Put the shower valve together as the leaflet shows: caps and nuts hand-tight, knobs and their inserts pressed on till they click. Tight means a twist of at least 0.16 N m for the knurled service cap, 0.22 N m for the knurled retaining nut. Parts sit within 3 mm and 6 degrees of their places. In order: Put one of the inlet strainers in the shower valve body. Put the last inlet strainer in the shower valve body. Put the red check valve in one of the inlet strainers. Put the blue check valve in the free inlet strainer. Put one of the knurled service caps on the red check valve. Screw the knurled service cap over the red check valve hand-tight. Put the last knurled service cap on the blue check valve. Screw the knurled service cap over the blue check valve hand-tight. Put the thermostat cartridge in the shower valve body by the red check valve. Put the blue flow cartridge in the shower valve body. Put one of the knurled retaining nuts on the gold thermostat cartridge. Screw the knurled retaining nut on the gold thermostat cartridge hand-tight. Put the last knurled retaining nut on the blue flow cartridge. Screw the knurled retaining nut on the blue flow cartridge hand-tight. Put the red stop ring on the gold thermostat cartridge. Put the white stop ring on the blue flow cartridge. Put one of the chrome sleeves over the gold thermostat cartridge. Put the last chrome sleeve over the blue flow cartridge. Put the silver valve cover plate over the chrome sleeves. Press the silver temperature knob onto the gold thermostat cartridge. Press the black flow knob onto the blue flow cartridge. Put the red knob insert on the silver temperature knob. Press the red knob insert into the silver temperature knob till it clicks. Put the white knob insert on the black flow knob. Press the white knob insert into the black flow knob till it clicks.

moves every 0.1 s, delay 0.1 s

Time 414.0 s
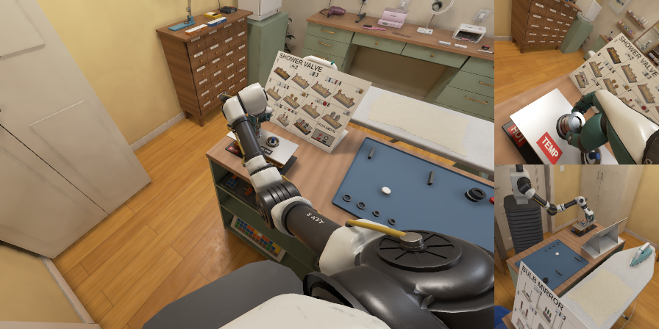C550 R509630406499600500528500596036t515521625i524572625m507573626r490543556l478542551e520609308 E475550

R499489498t500495500i500505500m500505500
R499483498t500489500i500511500m500509499r500498504l501498503
R499477499t500492500i500509500r500499504l501497504
R500475500500500499500t500496500i500504500m500504499r500498507l500499503
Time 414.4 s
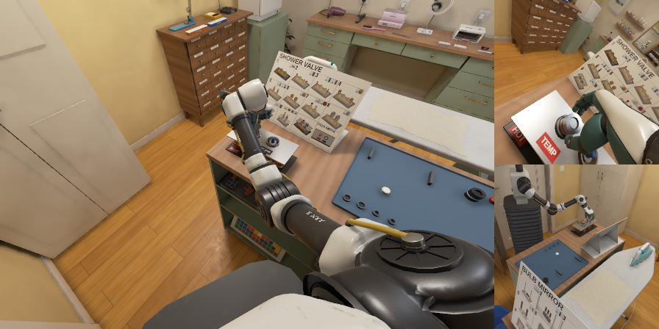C550 R509624406499600500528500596054t515512625i524582625m507581626r490541559l478540553e520607310 E475550

R500478499l501498503
R500483498r500500504l501498503
R499490498r500500502
Rr500500502l500500502
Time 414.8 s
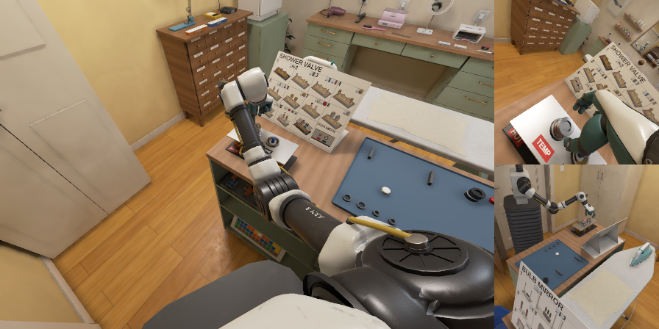C550 R509618406500600500528500596055t514512625i524582625m507582625r490541564l479538557e519605312 E475550

hold
Rr500500502
Rm499499500l500501501
B499498497
Rl500500501 B497493488
B495487474
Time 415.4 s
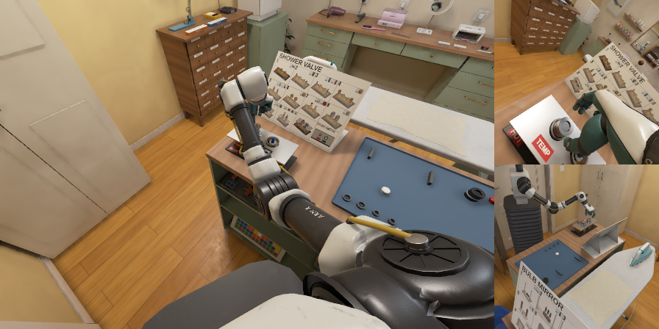C550 R509618406500600500528500596054t514512625i524582625m506581625r490541566l478539559e521605312 E475550

R503498499 B492479459
B488473447
B486469438
B484465430
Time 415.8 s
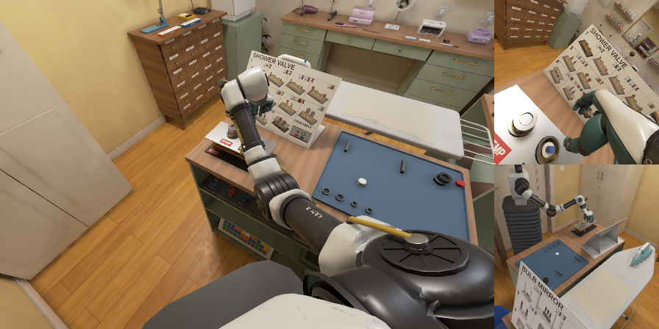C551 R510618406500600500528500596054t514512625i524582625m506581625r490541566l478539559e525605311 E475550

B483463427
B483463426
B484465429
B485467434
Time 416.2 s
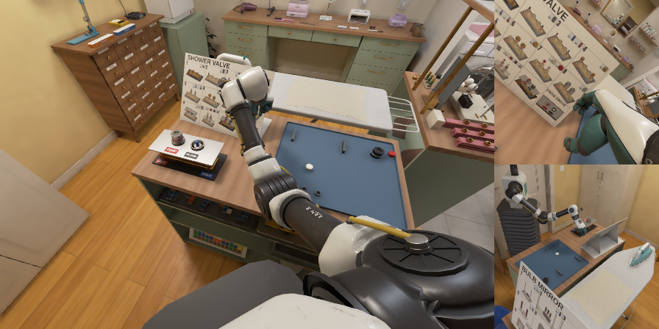C550 R509618406499600500528500596054t514512625i524582625m506581625r490541566l478539559e522605311 E475550

B486470439
B489475450
B492481463
B495489478
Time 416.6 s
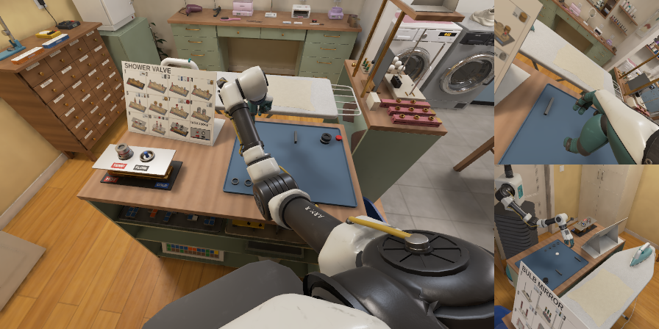C550 R508618406499600500528500596054t514512625i524582625m506581625r490541566l478539559e519604312 E475550

B498496492
hold
R498498499
hold
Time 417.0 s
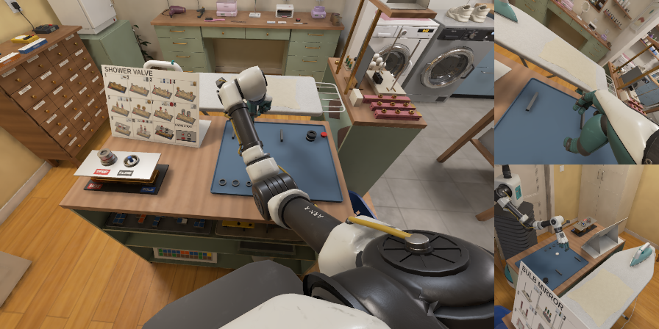C550 R508618406500600500528500596054t514512625i524582625m506581625r490541566l478539559e518604312 E475550

hold
hold
hold
hold
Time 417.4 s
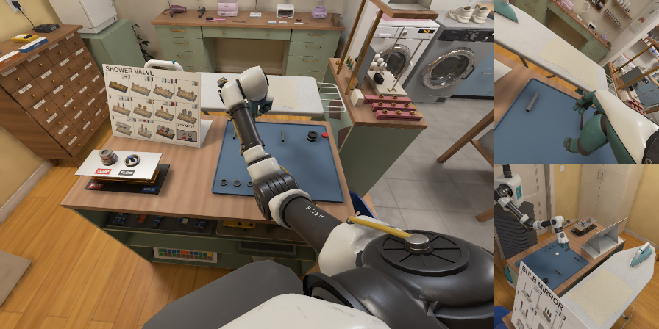C550 R509618406500600500528500596054t514512625i524582625m506581625r490541566l478539559e519605312 E475550

hold
hold
hold
R510498500t501498500i500502500m500502500
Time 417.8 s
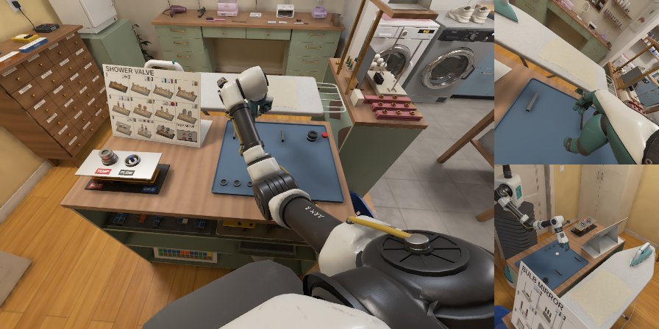C550 R509618406500600500528500596054t514512625i524582625m506581625r490541566l478539559e519605312 E475550

R522498502
R537498505
R545499507500499500500t500499500
R551498507
